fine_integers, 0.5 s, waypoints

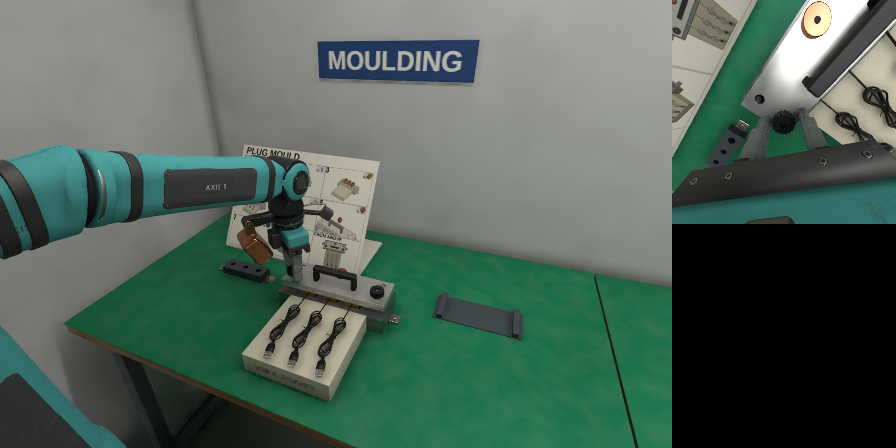R 454 -216 883, 1 0 -100, -85 -52 0, 40. Base. Camera -230 -384 1382, 87 9 -48, 8 -100 -3
45387,-21605,88262,27415,-15338,98,4010,0,0,0

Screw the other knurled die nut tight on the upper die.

45424,-21560,88255,29452,-10954,80,4010,3,17,1
